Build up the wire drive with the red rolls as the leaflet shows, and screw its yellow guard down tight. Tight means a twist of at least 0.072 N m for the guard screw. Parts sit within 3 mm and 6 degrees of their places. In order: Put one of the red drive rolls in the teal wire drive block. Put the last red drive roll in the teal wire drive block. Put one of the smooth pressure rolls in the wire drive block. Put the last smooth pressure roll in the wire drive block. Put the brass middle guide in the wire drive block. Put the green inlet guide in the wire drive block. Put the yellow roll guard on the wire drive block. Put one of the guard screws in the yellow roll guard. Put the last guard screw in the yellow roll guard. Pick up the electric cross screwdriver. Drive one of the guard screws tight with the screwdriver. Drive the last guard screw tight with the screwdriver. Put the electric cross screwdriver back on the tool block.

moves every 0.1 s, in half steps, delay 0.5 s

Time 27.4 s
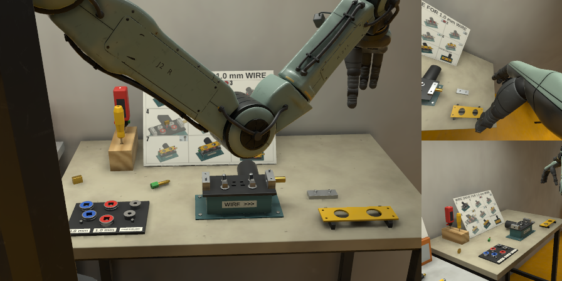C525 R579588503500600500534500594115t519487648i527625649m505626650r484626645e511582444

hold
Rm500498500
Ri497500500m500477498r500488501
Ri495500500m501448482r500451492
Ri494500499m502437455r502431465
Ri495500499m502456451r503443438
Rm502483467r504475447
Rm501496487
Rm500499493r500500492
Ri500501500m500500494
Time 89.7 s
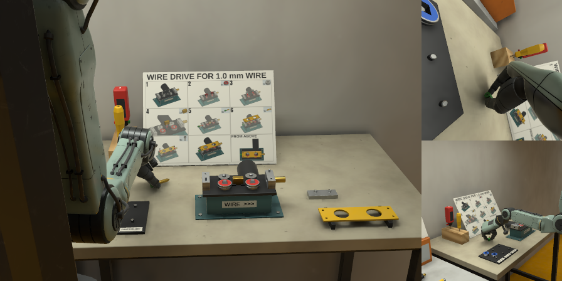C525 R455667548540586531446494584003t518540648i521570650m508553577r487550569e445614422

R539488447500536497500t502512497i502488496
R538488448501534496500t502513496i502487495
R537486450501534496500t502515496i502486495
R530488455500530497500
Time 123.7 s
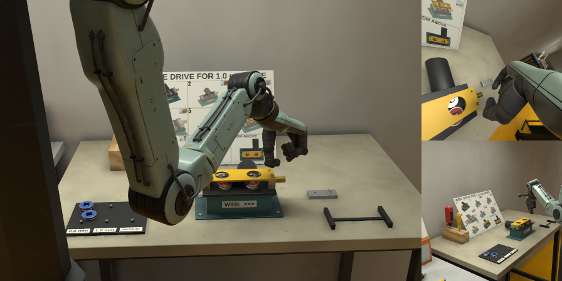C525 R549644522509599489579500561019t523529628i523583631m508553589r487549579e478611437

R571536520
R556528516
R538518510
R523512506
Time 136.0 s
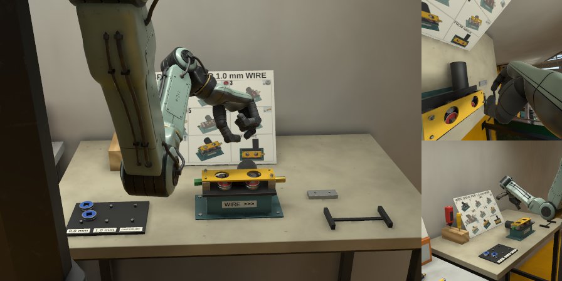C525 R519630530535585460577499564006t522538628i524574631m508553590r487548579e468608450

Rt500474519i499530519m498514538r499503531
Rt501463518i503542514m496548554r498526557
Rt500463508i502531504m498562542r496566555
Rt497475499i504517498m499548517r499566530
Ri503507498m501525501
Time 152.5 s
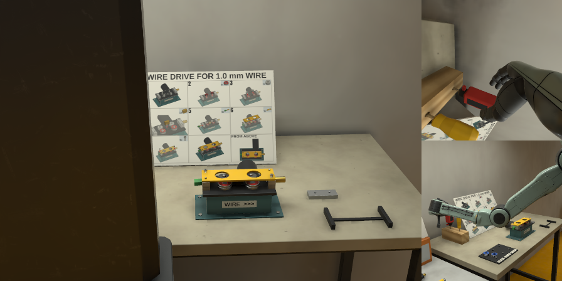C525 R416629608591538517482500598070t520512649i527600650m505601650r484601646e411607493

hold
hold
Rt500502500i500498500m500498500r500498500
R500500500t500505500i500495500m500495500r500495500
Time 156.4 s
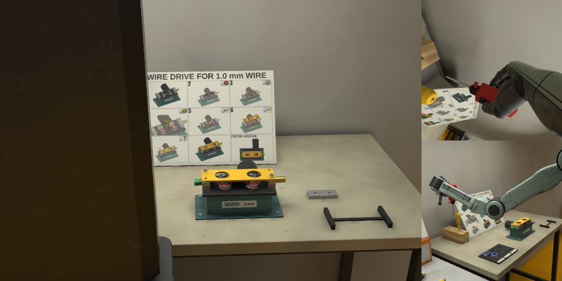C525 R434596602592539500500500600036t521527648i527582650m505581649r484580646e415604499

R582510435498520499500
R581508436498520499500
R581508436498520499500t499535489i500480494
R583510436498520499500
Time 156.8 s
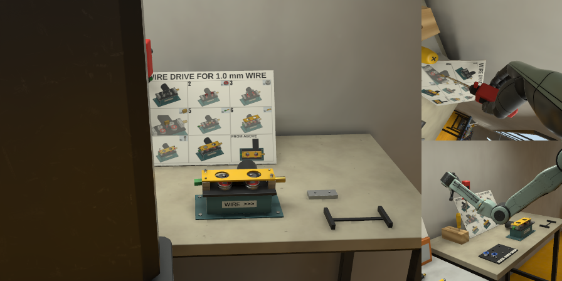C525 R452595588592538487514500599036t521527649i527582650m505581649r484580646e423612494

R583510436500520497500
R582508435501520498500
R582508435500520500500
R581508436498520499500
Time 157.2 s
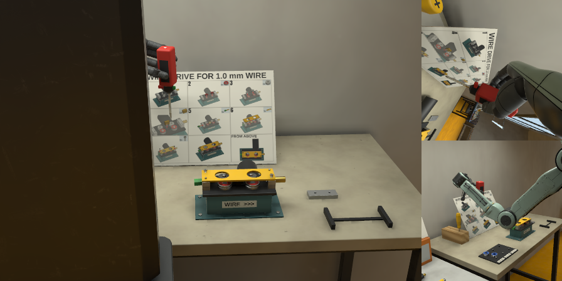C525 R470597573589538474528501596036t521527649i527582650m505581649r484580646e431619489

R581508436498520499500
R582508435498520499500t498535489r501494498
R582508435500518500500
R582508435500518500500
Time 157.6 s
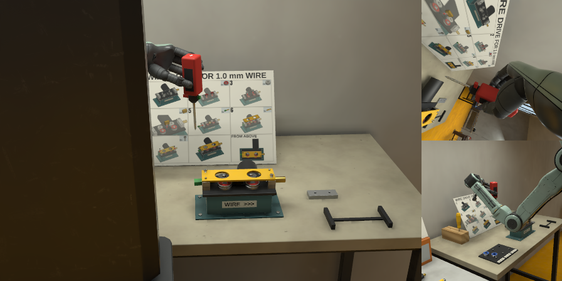C525 R489599558584538461542500591036t521527649i527582650m505581649r484580646e440624483

R581508436498520499500
R579508438498520499500
R578508439500518500500
R566508448500514500500
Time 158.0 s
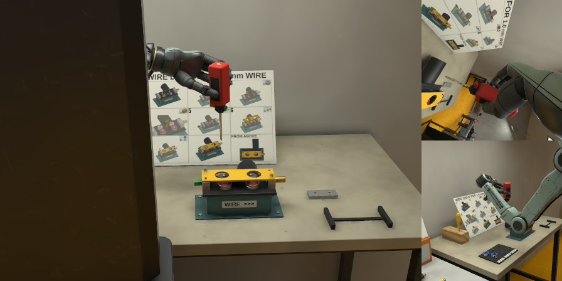C525 R507601544577538449555501584036t520527649i527582650m505581649r484580646e448628478

R552510460498512499500
R529516477498510499500
R511520493
R500512500500502500500
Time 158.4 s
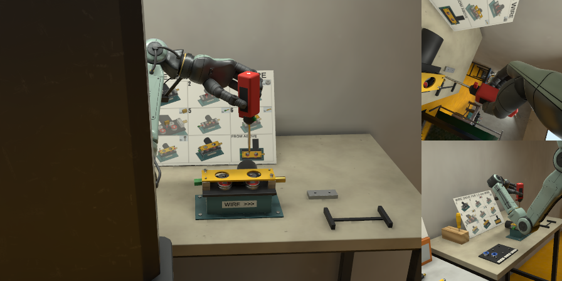C525 R525603529569538438566501575036t520527649i527582650m505581649r484580646e456630474

R498504499
hold
R500498500
Rt497535489r500495498
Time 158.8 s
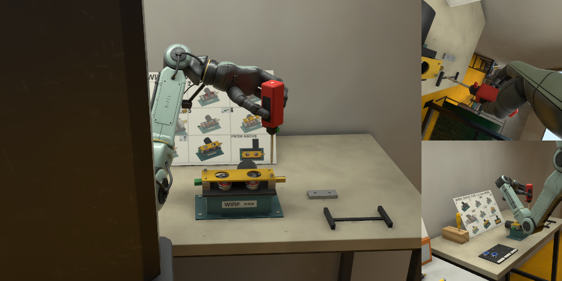C525 R535607521563537432573502569036t520527649i527582650m505581649r484580646e460631471

hold
hold
hold
hold
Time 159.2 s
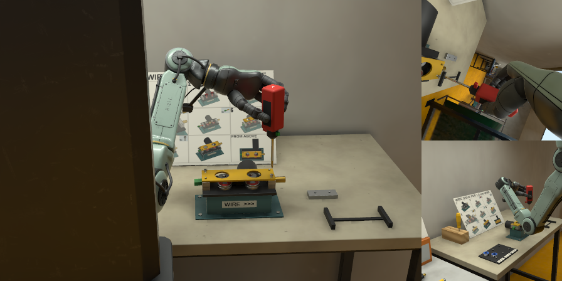C525 R535608521563537432573502568036t520527649i527582650m505581649r484580646e460631471

R500502497
R501506496500500503500
R501506496
R501504496499500502500
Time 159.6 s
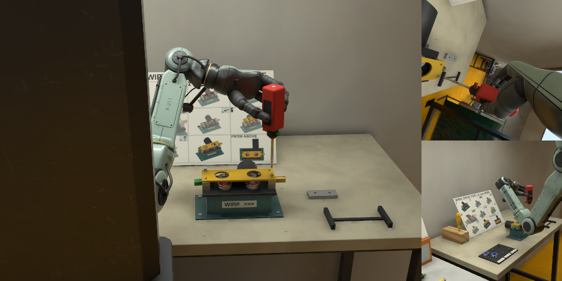C525 R535608521563537432573502568036t519527648i527582650m505582649r484581645e460631471

R500500497499500502500
hold
R500498500
hold
hold
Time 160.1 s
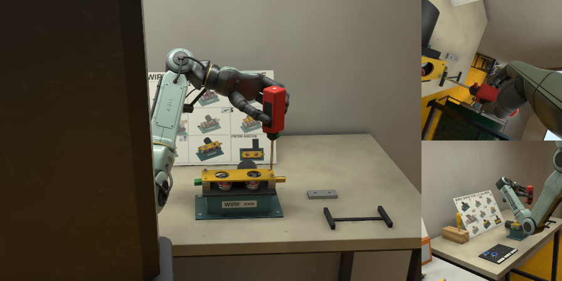C525 R535609521562538432573503568036t519527648i527582650m505582649r484581645e460632470

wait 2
R498504499501500498500
R500508497504500498500
R500508497
R500508500
R500508500
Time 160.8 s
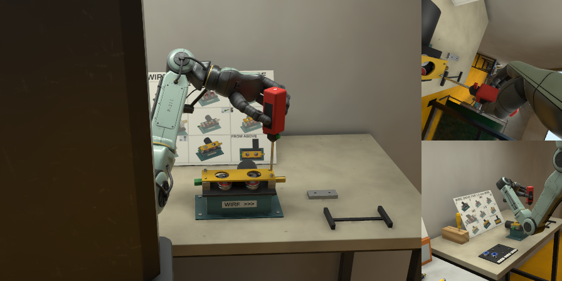C525 R535609520562538432573503568036t519527648i527582650m505582649r484581645e460632470

R500506500
R498504499
hold
hold
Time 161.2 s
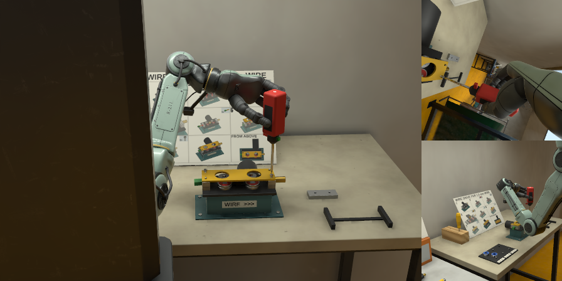C525 R536611520563539432573502568036t519527648i527582650m505582649r484581645e459633469

hold
R500504500
R500506500
R500508500
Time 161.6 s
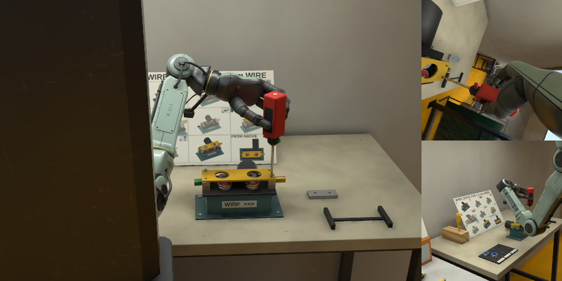C525 R536612520563539432573501568036t518527648i527582650m505582649r483581645e459633468

hold
R500508500
hold
Rt501535489i501481495r501495499
hold
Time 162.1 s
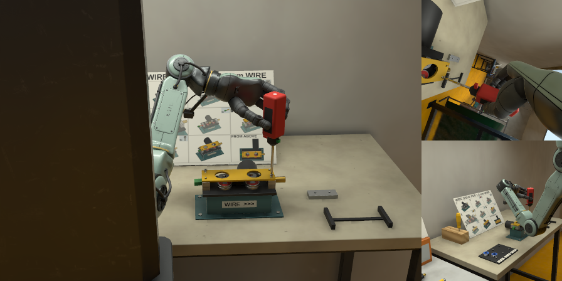C525 R536612520563539433573501568036t518527648i527582650m505582649r483581645e459633468

hold
hold
hold
hold
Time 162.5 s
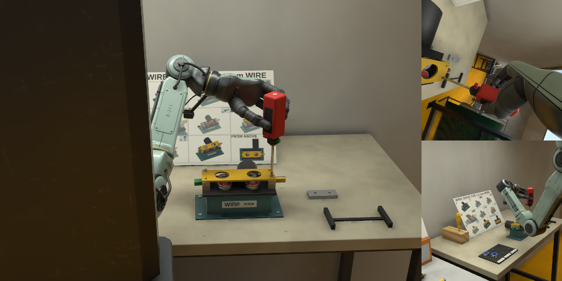C525 R536612520563539433573501568036t518527648i527582650m505582649r483582645e459633468

R498508499
hold
hold
Rt502534489r500494498
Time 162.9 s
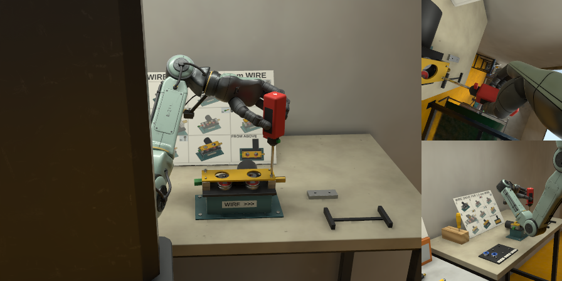C525 R536612520563539433573500568036t518527648i528582650m505582649r484582645e459633468

hold
R501508498
hold
R500508500
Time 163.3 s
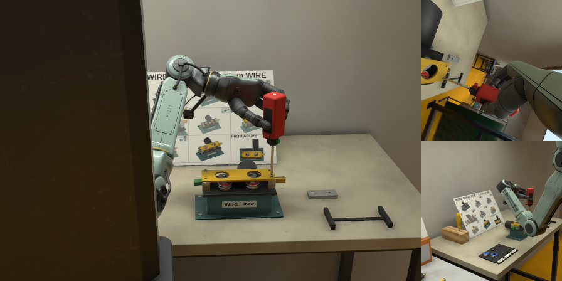C525 R535613520563539433573500568036t518527648i528582650m505582649r484582645e459633468

hold
hold
hold
hold
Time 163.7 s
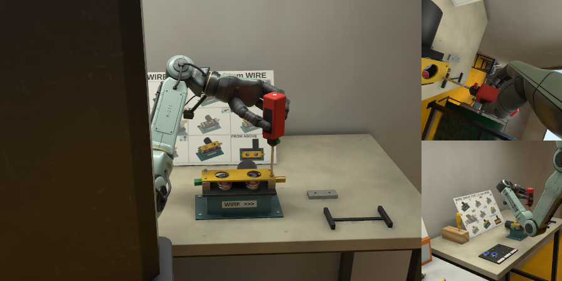C525 R535613520563539433573501568036t518527648i528582650m505582649r483582645e459633468

hold
hold
hold
hold
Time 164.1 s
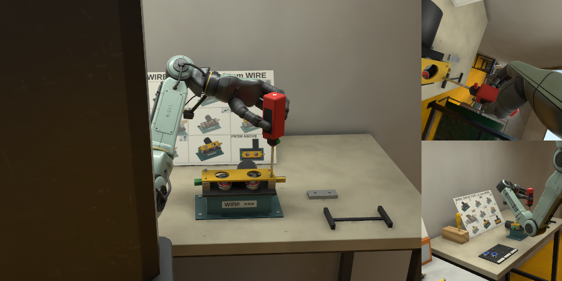C525 R535613520563539433573501568036t518527648i528582650m505582649r483582645e459633468

hold
R501508498
Rt503535489r501495499
hold
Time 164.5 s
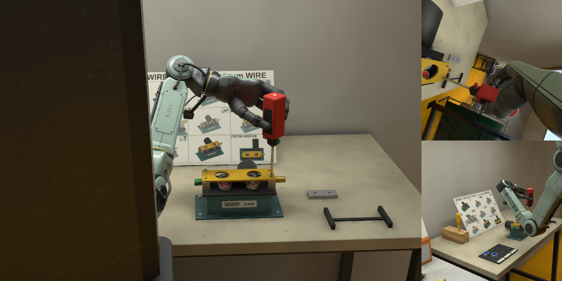C525 R535613520563539433573501568036t518527648i528582650m505582649r483582645e459633468

hold
hold
hold
hold
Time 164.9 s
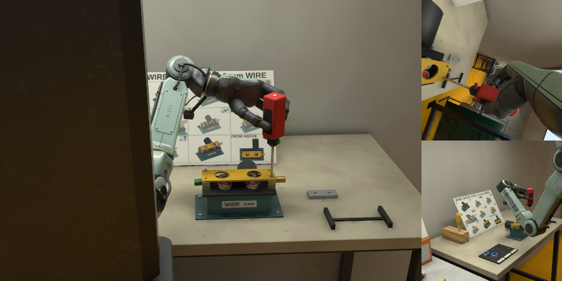C525 R536613520563539433573501568036t518527648i528582650m505582649r483582645e459633468

hold
hold
R498508499
hold
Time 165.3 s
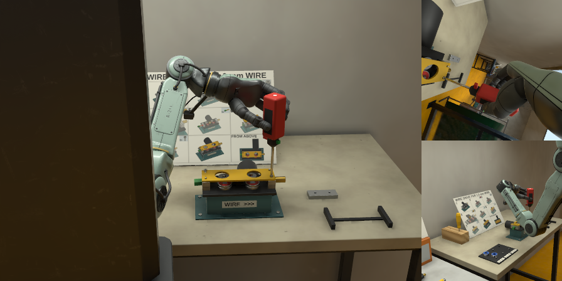C525 R536613520563539433573501568036t519527648i528582650m505582649r484582645e459633468

hold
hold
hold
hold
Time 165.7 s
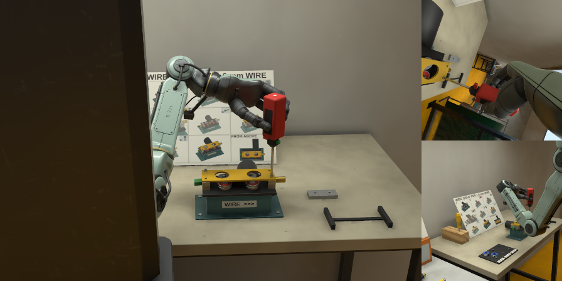C525 R535613520563539433573501568036t519527648i528582650m505582649r484582645e459633468

hold
hold
hold
hold
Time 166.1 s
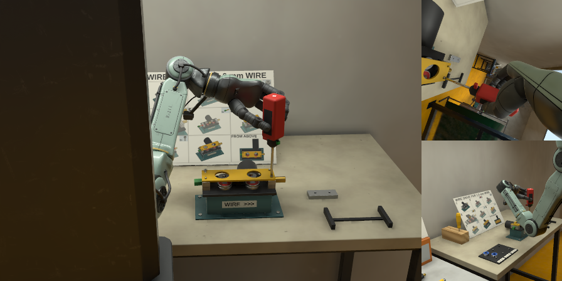C525 R535613520563539433573501569036t519527648i528582650m505582649r484582645e459633468

R501506498
hold
Rt505537489i499483495r500496499
hold
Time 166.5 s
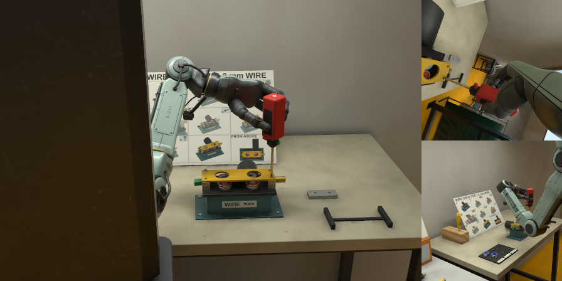C525 R535613520563539433572501569036t519527649i528581650m505582649r484582645e459633467

hold
R500502497
R500498497499504502500
R500498497499500502500
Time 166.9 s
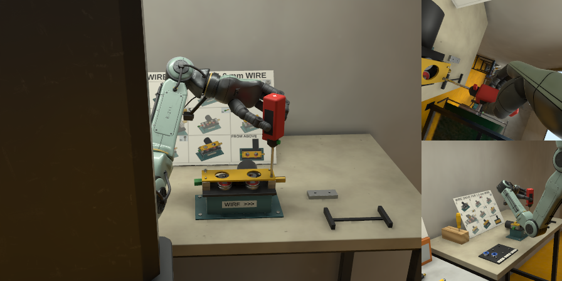C525 R536613521564539434571501570036t518526649i528580649m505581649r484581645e459634467

R498498496500494500500
R497498495500490500500
R497498498500488500500
R498500499500490500500
R498496499500494500500
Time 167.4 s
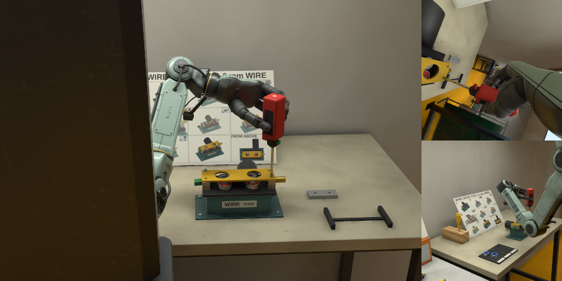C525 R536613520565538434571502571036t519526649i528580649m505581649r484581645e459634467

R500484500500496500500
R494470501
R472464503
R446466511i499480494
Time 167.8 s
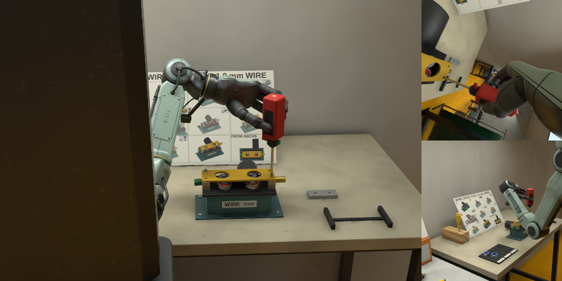C525 R535613520571539441564501577036t520526649i528581650m505581649r484581645e458636462

R425478515
R412488518
R408494517
R410496518
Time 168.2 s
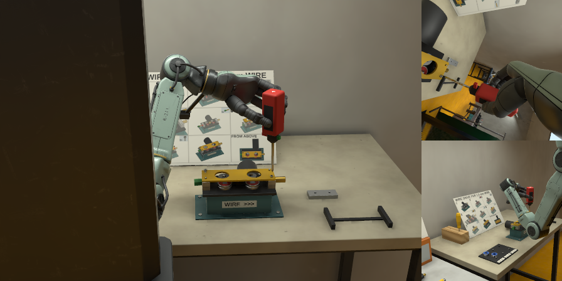C525 R533608520572539442562501578036t521527649i528582650m505582649r484581645e457635464

R412498518
R416498516500500500500
R430500514t501535488
R449506510
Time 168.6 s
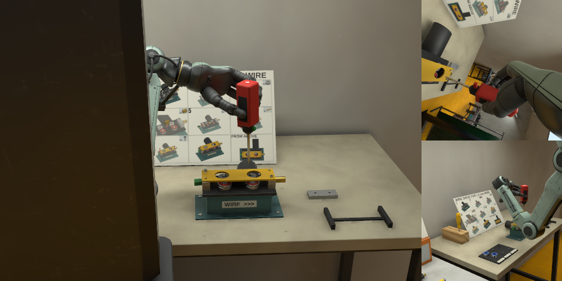C525 R514605524572539442562501578036t521527649i528582650m505581649r484581645e450634467

R471514505
R490516503
R500512500
hold
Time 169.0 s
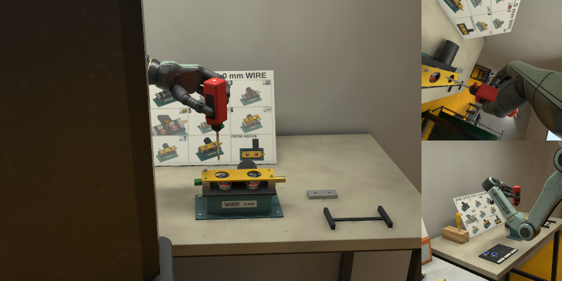C525 R496605527573538443562501579036t521527649i528582650m505581649r484581645e443633469

hold
hold
hold
Rt500535488
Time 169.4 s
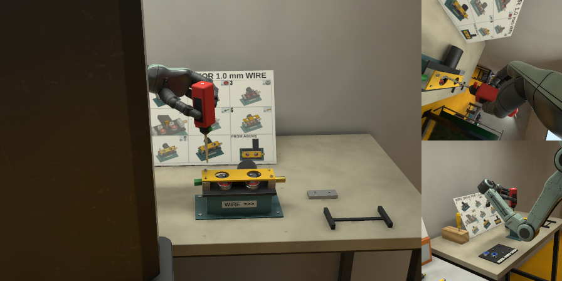C525 R493608528572538442562501578036t521527649i528582650m505582649r484581645e441634469

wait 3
R498504499499500502500
R500510500498500503500
R500512500496500502500
R500510500
R500508500t499535489
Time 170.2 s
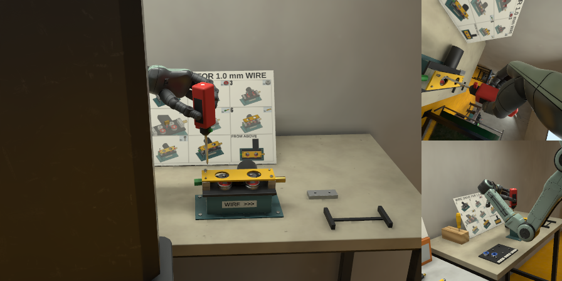C525 R493608528572539442562501578036t521527649i527582650m505582649r484581645e442634469

R498508499
R498506499
R500506500
hold
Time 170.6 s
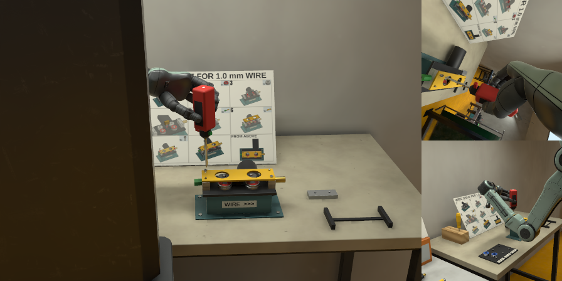C525 R493610528572538442562504578036t521527649i527582650m505582649r484581645e442634468

hold
hold
hold
R500502500499500502500
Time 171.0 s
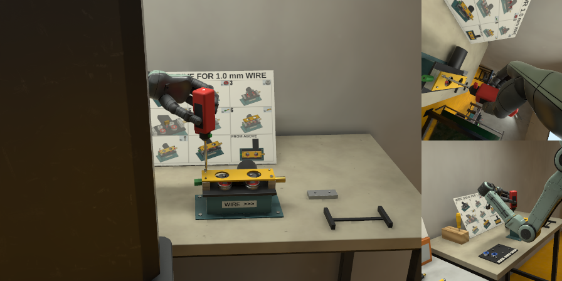C525 R493612528572538442562503578036t519527649i527582650m505582649r483581645e442634467

R500496500
R500488500
R500482500
R498484499
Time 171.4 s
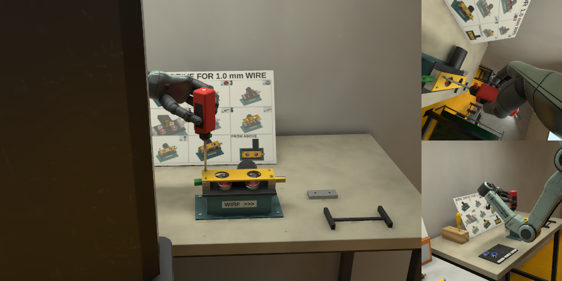C525 R493612528572538442562503578036t518527649i527582650m505582649r483582645e442634467

R498490499
hold
hold
hold
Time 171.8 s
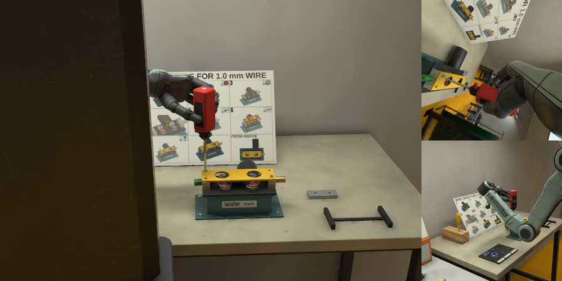C525 R493610528571538442562504578036t519527649i527582650m505582649r483582645e442634468

hold
hold
hold
R500500500503500500500
R500500500504500498500
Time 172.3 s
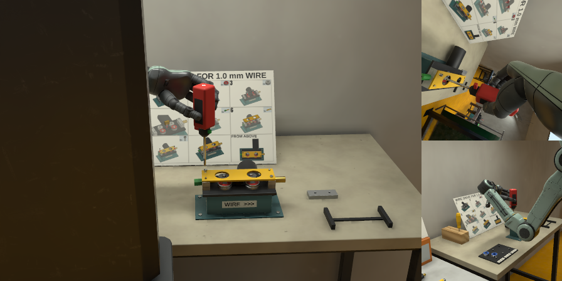C525 R493609528571538441562504578036t519527649i527582650m505582649r483582645e442633469

R500500497
R500500497502500497500
hold
hold
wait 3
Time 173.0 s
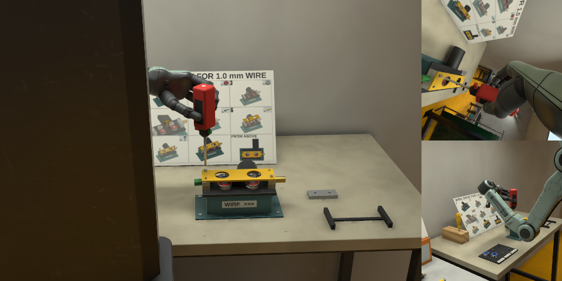C525 R493609528572539442562502578036t519527649i527582650m505582649r483582645e442634468

hold
Rt502535489
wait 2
R497504500
R497510500502500501500
R500510500
R500508500
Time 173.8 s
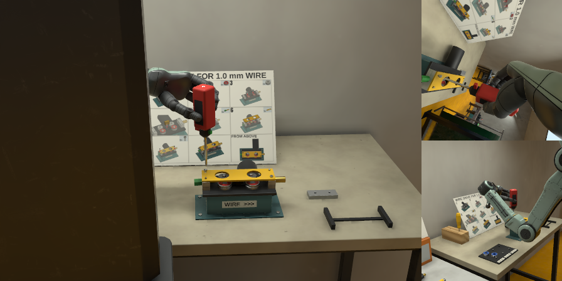C525 R493609528572539443562501578036t519527649i527582650m505582649r483582645e442634468

R500508500
R498506499
hold
R500502500
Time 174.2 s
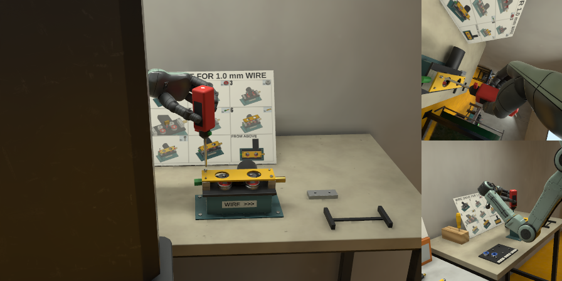C525 R492611528572539443562500578036t519527649i527582650m505582649r483582645e442634467

hold
hold
R500504500
R500506500
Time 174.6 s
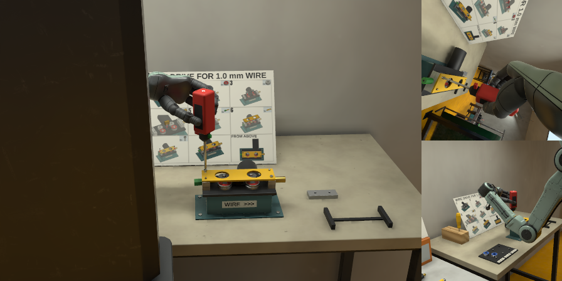C525 R492612528572539443562501578036t519527649i527582650m505582649r483582645e442635466

R500508500
hold
R500508500
hold
hold
